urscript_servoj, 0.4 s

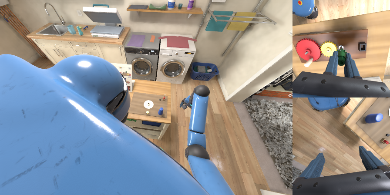R joints -35 35 81 0 -115 35, 525 92 238, 0 0 -100, 0 100 0, 94. L joints 88 24 74 0 -98 -67, 97 717 105, 1 0 -100, -36 93 0, 21. Torso joints 832. Base. Camera 78 53 886, 38 42 -83, 74 -67 0
servoj([-0.6047, 0.6052, 1.4088, 0.0004, -2.0097, 0.6047]) # right
rq_move(0) # right
servoj([1.5406, 0.4175, 1.2983, 0.0076, -1.7133, -1.1723]) # left
rq_move(197) # left
set_torso([0.832])
set_base([0.000, 0.000, 0.0000])

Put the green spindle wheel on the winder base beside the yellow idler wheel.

servoj([1.5411, 0.4173, 1.2656, 0.0076, -1.6805, -1.1724]) # left
rq_move(223) # left
set_base([0.000, 0.000, -0.0001])
